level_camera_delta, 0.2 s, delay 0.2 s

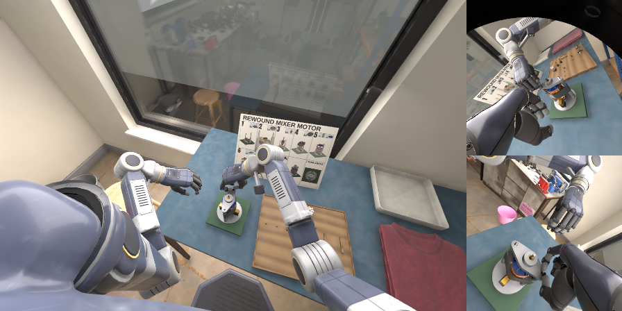R -1 630 342, 0 100 0, -100 0 10, 0, tips 13 37 106, 23 56 109, 6 45 72, -10 41 64, -22 40 57. L -159 610 318, 20 98 3, -97 21 -13, 19, tips 15 -30 125, 21 -64 125, 4 -65 126, -12 -65 122, -28 -67 109. Base. Camera 764, 0 77 63, 100 0 0

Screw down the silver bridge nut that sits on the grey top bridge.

R501501500t506503497i496496497m500500499r500500500l500500499 L500500500500500500500t500500500i500500500m500500501r500500500l500500500 B500500500
